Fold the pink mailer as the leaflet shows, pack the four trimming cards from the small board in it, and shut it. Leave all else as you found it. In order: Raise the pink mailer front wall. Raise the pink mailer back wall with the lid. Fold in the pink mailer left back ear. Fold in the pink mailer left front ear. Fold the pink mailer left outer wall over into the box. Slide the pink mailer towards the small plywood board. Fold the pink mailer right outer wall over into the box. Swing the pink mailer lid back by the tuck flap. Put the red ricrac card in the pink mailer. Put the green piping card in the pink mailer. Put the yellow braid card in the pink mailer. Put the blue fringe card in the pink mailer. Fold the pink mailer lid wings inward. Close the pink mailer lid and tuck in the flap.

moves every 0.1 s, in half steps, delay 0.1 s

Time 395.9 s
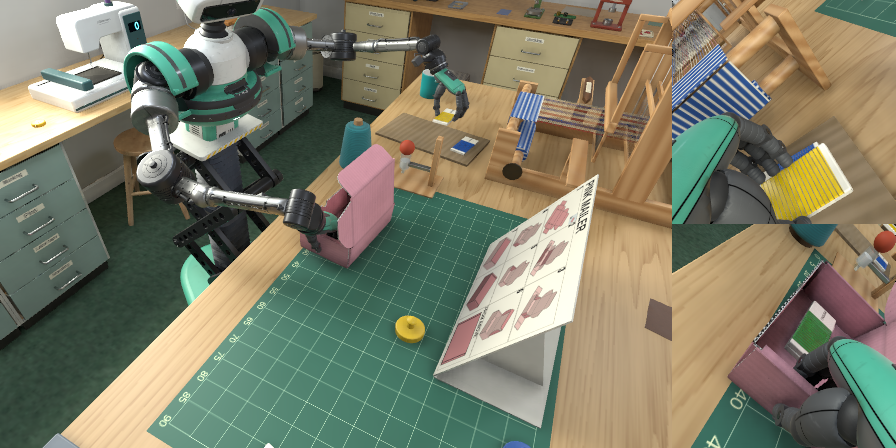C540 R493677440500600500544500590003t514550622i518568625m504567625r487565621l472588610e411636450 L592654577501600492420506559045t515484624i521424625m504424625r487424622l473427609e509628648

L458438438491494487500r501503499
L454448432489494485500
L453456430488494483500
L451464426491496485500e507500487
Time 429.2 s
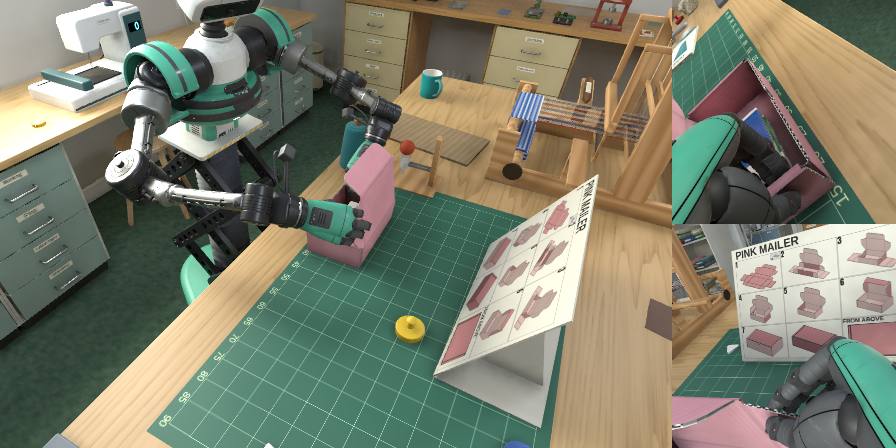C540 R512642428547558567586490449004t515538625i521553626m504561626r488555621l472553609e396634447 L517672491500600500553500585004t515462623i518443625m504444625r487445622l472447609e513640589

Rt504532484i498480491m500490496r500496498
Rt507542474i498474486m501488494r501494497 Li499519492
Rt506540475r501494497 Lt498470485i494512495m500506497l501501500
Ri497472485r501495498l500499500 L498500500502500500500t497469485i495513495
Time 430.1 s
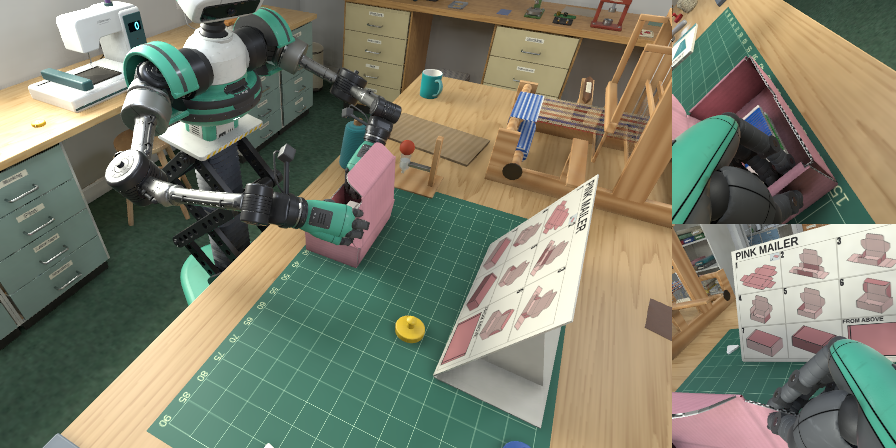C540 R512642428547558567585489449000t515541623i521552626m504553623r488553621l472550609e396634447 L517672491500600500553500585004t517462624i524443626m503444625r487445622l472446609e513640589

R500500502500504500500
R498500502500510500500
R494502505502520500500
R491502507502530500500
R489502509504534500500
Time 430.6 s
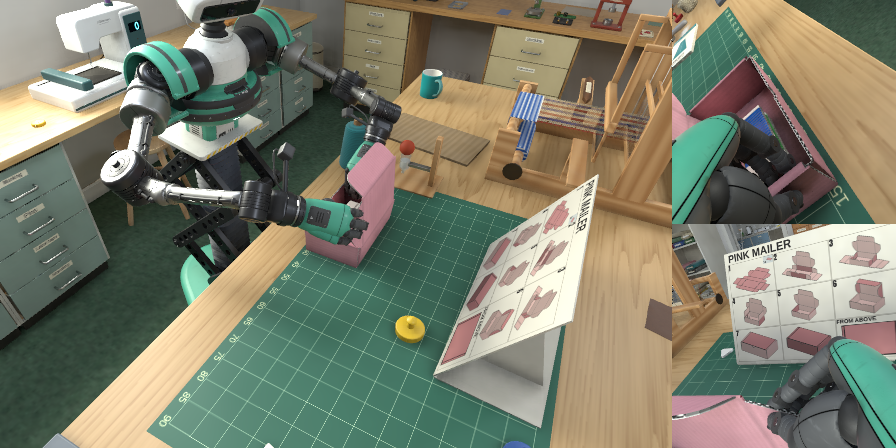C540 R512642428552557564582489443000t515541623i521552626m504553623r488554621l472550609e393634447 L517672491500600500553500585004t517462624i524443626m504444625r487445621l472447609e513640589

R489502509504536500500
R491504509504536500500
R491504511504536500500
R493504513504536500500
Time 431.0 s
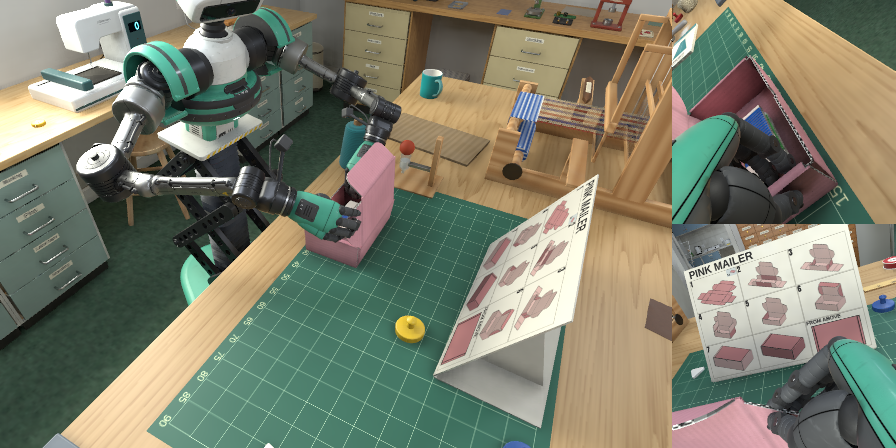C540 R511642429566556550565490425000t515541623i521551626m504554623r488555622l472550609e382631446 L517672491500600500553500585004t517462624i524443626m504444625r487445621l472446609e513640589

R493504513504536500500e480490502 Lt498471486i496518492
R495504512504538500500
R497504512504538500500
R497504512504538500500
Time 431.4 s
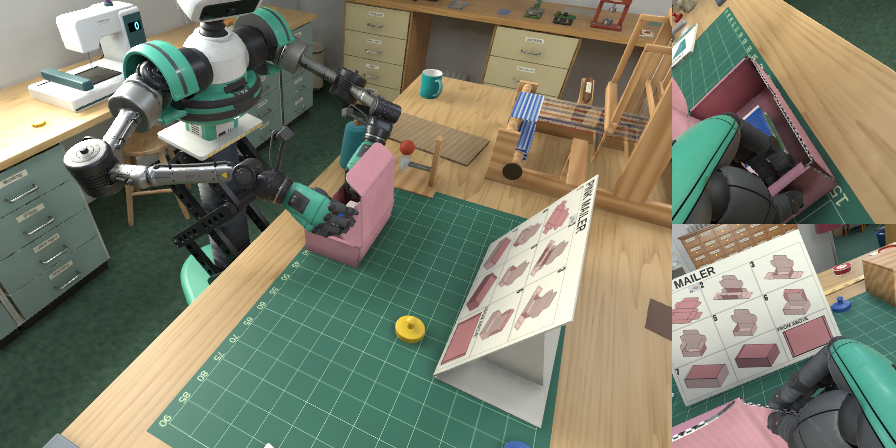C540 R509642431577554534545491411000t515541623i521551626m504554623r488555622l472550609e377628446 L517672491500600500553500585004t517462624i523443626m504444625r487445621l472446609e513639589

R499504514506538499500
R499504514506538499500t506538477m500492496
R501504514504538500500
R501504512504538500500
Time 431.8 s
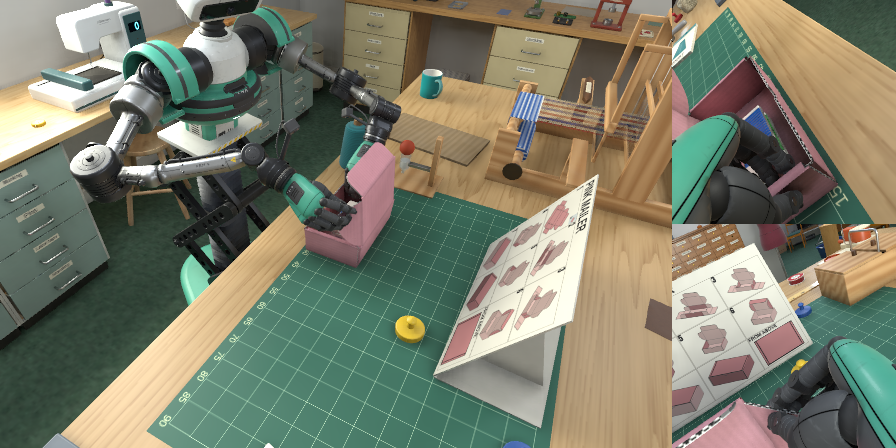C540 R509642432584552514520494402000t515541623i522552626m504554623r488555622l472550609e379633447 L517672491500600500553500585004t517462624i523443626m504444625r487445621l472446609e513640589

R503504512504538500500e547528506 Lt497471486i496519491r501502500l501502499
R503504512504538500500
R503504514504538500500
R503502512506538499500 Lt501471486i503521490r501504499
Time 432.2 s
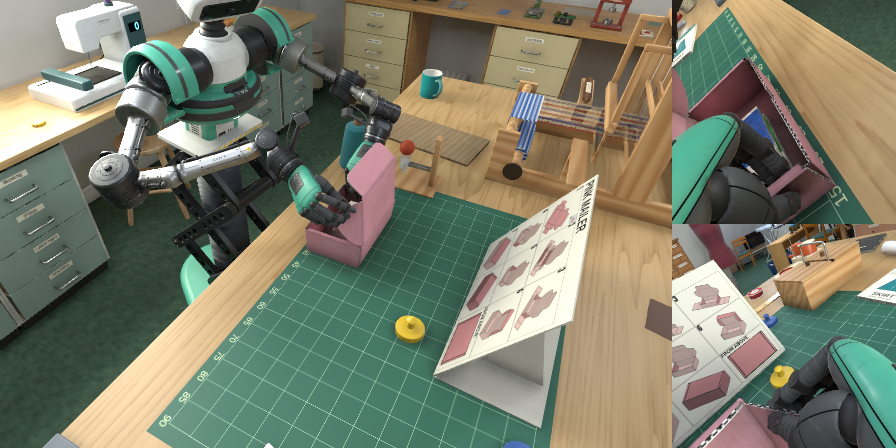C540 R509643434586551493495495400000t515541623i521551626m504554623r488555622l472550609e387639448 L517672491500600500553499585004t513462624i516443625m503444625r487445622l472447609e513640589

R505502512506538499500
R505502512504538500500
R505502512504540500500e572514519 Li498519492l500501500
R505502512504540500500r501492496
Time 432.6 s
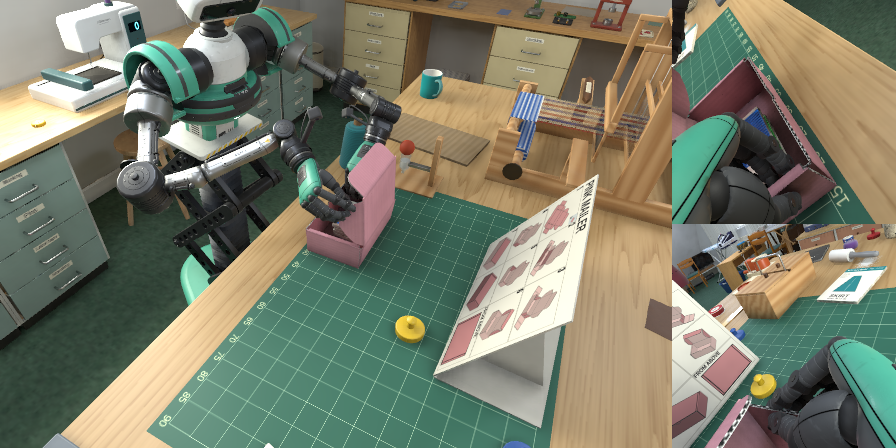C540 R509643436582550473470498405000t515541623i521551626m504554623r488555622l472550609e399644451 L517672491500600500553500585004t515462624i523444625m504444624r488446622l473447609e513640589

R507502511506538499500
R507502509506534501500 Li494517492m501505498l499500500
R507502507504528502500 L500500502
R504502504502520502500 Li495518492
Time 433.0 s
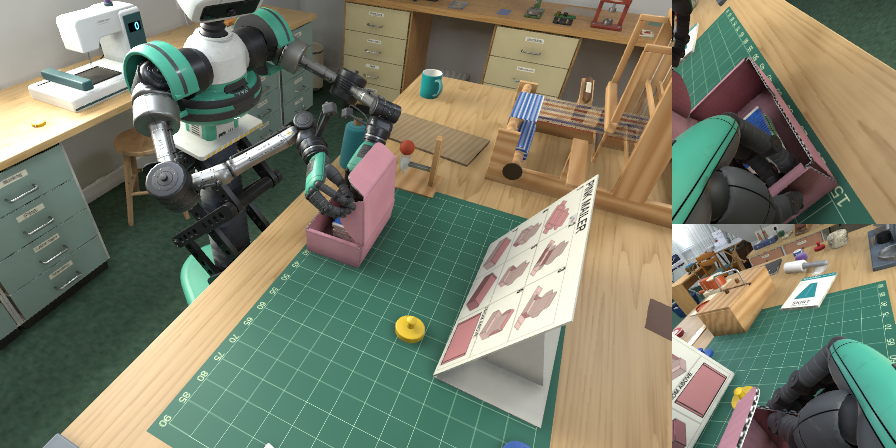C540 R510642437574551455448501415000t515541623i521551626m504554623r488555621l472550609e413646456 L517672491500600500553500585004t516463624i525443626m504444624r488446622l472447609e513640589

Lt500471486i498520491
hold
R500502498
hold
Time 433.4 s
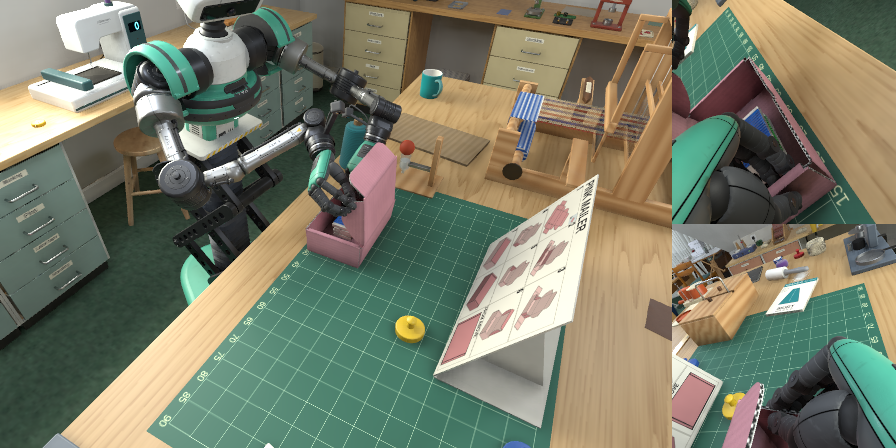C540 R510642438569551449441501419000t515541623i521551626m504554623r488555621l472550609e417646458 L517671491500600500553500585004t515462624i523443626m504444625r487445622l472447609e513640589

R500502498502500500500
R500502496502494500500
R497502492500486500500 Li496519491r500504498l501501500
R495502490498476502500
R495502488498468502500
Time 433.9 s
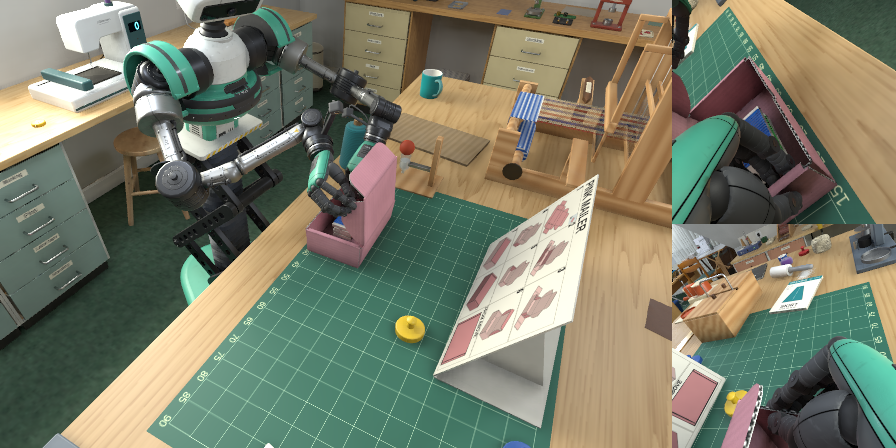C540 R510642438572551453444501417000t515541623i521551626m504554623r488555621l472550609e415646457 L517672491500600500553500585004t515462624i522443625m504444625r487445622l472447609e513640589

R495502486498464502500e433488472 Lt502471486i502520490
R495502486498464500500
R495502486498464500500t506537478m501492495
R497502486498464502500 Li497519492
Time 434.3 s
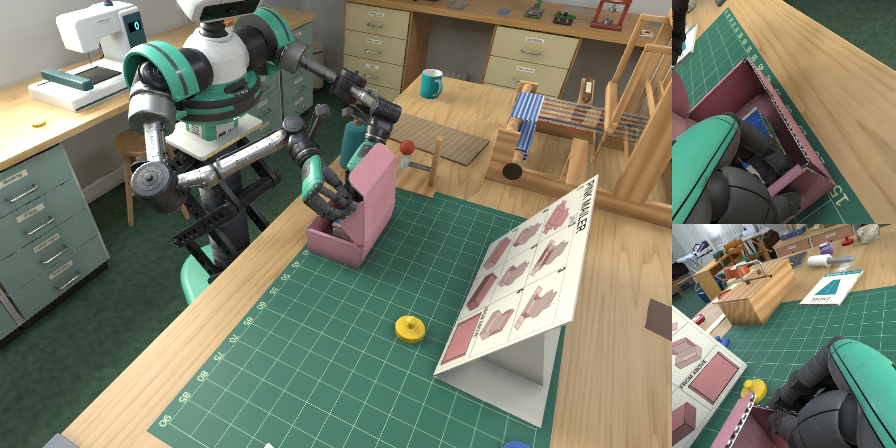C540 R510642436580551469465498406000t515541623i521551626m504554623r488555621l472550609e403644452 L517672491500600500553500585004t515462624i523443625m504444625r487446622l472447609e513640589

R497502486498464502500
R499502486498462502500
R499502486498462502500
R499502486498464502500e451468488 Lt497470485i491519491l500499500
